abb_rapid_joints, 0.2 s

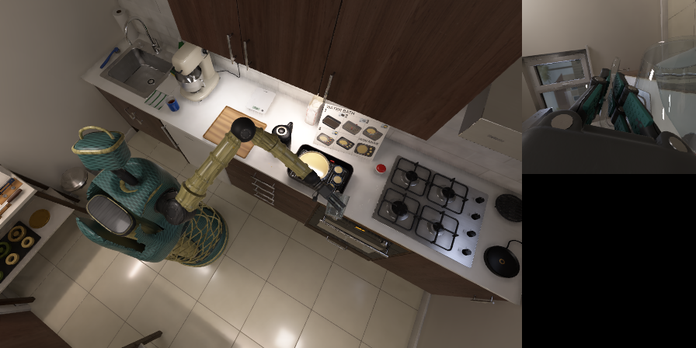R joints 122 9 -47 97 -88 -38 -95, 571 -899 219, -20 -96 -21, 42 11 -90, 9. Torso joints 693. Base. Camera 48 -779 1544, 31 24 -92, 55 -83 -3
MoveAbsJ [122.0,9.3,-47.4,97.4,-88.1,-38.0,-94.9], vmax, fine, tool0;
g_MoveTo 9.2;
Set_torso [692.7];
Set_base [0.0,0.0,0.0];

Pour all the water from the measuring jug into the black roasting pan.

MoveAbsJ [122.0,9.2,-47.4,97.0,-87.5,-38.5,-96.5], vmax, fine, tool0;
g_MoveTo 0.0;
